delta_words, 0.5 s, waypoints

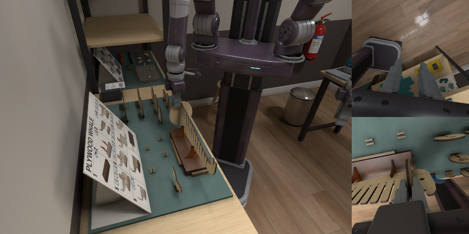R -3 518 802, 0 100 0, -27 0 96, 12. L 587 479 630, -1 100 0, -40 -1 -92, 32. Base. Camera 708, -1 59 80, 100 1 0

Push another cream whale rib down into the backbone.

R left 4 up 44 cw 4 open 2 L right 0 B500500500
